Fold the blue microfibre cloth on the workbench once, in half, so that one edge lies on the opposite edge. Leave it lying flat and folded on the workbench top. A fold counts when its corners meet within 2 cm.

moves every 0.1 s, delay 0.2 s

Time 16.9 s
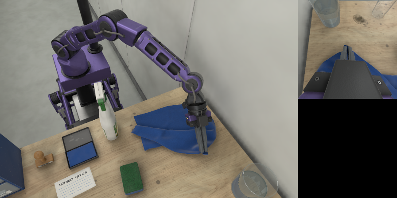C553 R550672325521574436405500468004e469605415

R498489526501482500500
R499492526500482500500
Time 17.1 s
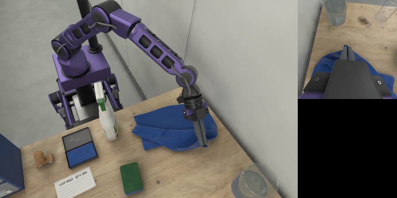C553 R549669331529574439410500456003e464598417

R500495527500482500500
R499497526501482500500
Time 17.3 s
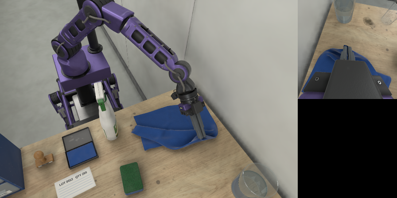C553 R549666336537574444417500445003e458591418

R499499525501482500500
R499500525500482500500
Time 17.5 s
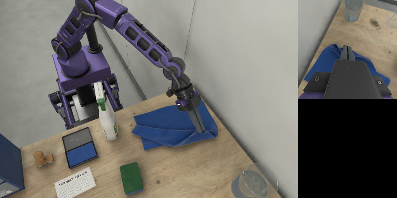C553 R549666342544574450425500434003e453587418

R500502526500482500500
R500504526501483500500
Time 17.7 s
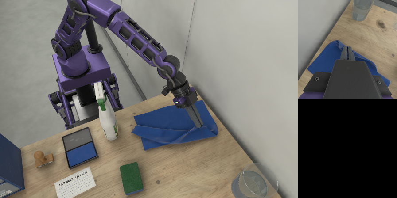C553 R548665347550574456434500424002e448584417

R500505526501482500500
R501507526500482500500
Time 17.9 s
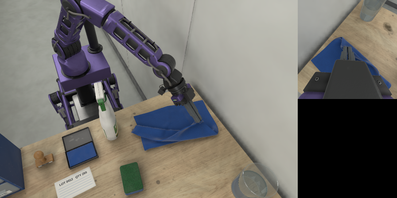C553 R548666353556574463445500416002e443582414

R502509525500482500500
R505512527501482500500
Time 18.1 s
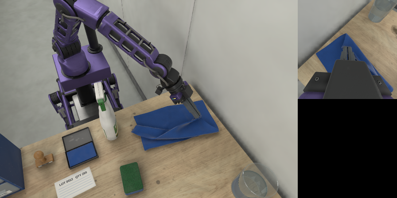C553 R548667359560574471457500410002e439582411

R507514526501482500500
R511516525500483500500
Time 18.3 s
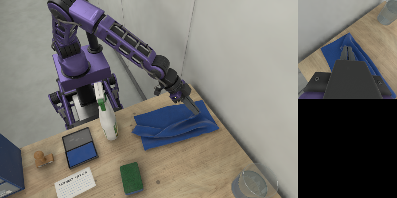C553 R549669364563574479469500405002e435582407

R514516522500485500500
R515516519500489500500
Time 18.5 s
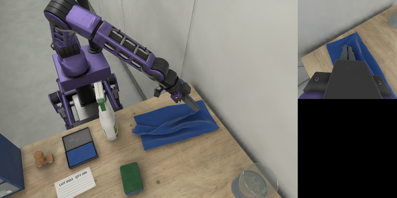C553 R550672370565575488482500402002e433585401

R514514514501494500500
R511511510
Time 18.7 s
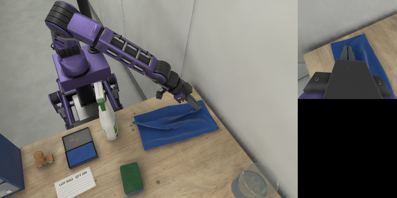C553 R553676374566575494492500400002e434589396

R506506504
hold
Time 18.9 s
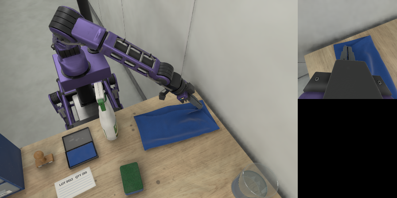C553 R556679377566575497495500400002e436592395

hold
hold
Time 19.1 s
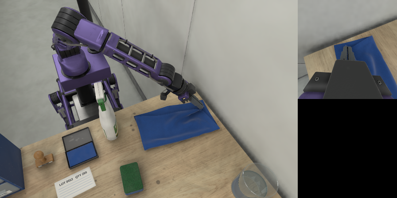C553 R557680378566575497495500400002e438593395

hold
R498500506
R497500511500500500540
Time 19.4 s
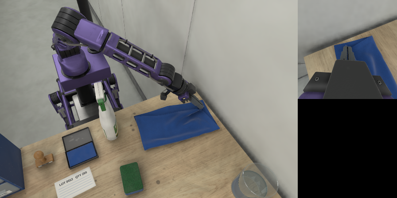C553 R557680378566575497495500400002e438593395

R498499509500500500540
R499499502500500500538
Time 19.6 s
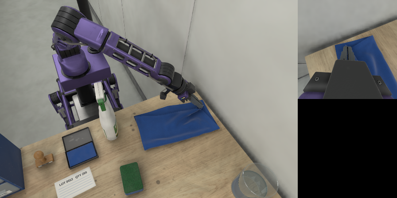C553 R557679380567575497495500400002e438592395

R500498500
R500497500
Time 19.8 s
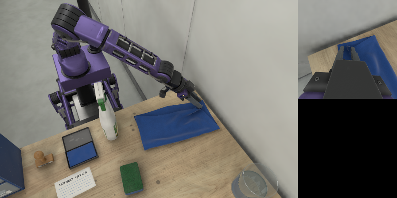C553 R556679381566575497495500400030e438591397

R500493500499498501500
R500490500499495502500
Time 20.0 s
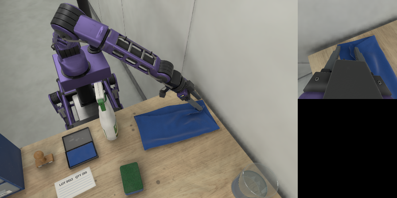C553 R556679381567575497495500400046e437591397

R500491501499491505500
R499493502498487507500
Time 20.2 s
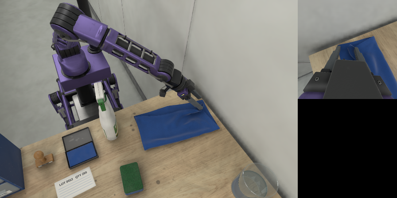C553 R556677381566575498497499400046e437590397

R499493503497485507500
R499493503498485507500
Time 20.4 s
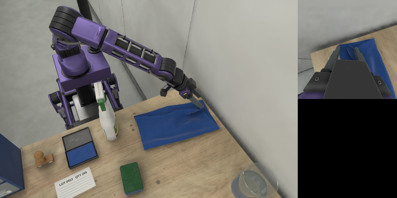C553 R556675381563578502505499400046e436592395

R499494504498485508500
R498494504498485508500
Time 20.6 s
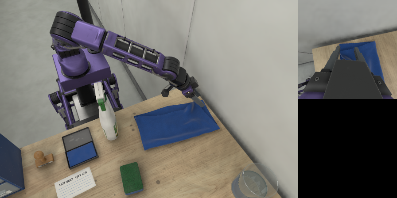C553 R556674382558581507516497401046e436594392

R498495505497485508500
R498496505497485508500
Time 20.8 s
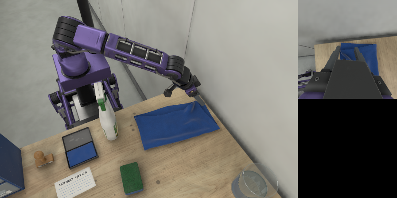C553 R555672383552585512528496404046e438597390

R497497506498485508500
R496498507498485507500
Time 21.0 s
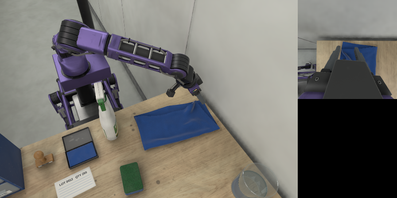C553 R555671384545588515538496408046e440599390

R496499507498486506500
R497500507498489506500
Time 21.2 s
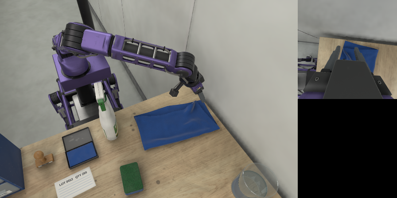C553 R554670385538590519549498413046e443601390

R497501505498492505500
R497501504499494503500
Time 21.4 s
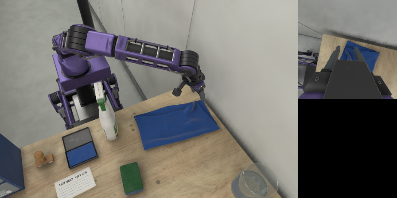C553 R553670386532592521557498418046e446603390

R498501502500496502500
hold
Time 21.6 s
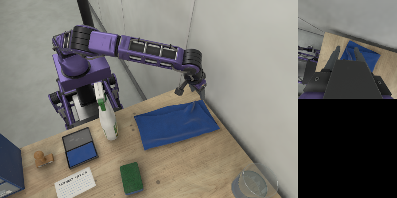C553 R552670388528594521562499421046e448604391

hold
R500500500
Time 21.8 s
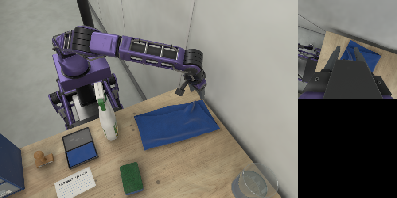C553 R552671388526594522564500423046e449605391

R500501500
R501505499499499501500
R501511497497497502500
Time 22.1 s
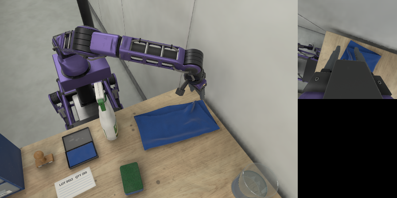C553 R552671388526594522564500423046e450605391

R501516497496495504500
R501518497495493505500
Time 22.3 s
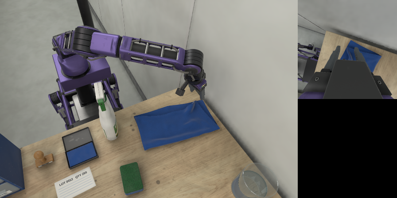C553 R552671388526594522564500423046e450606391

R501518499495493505500
R501516499495494505500
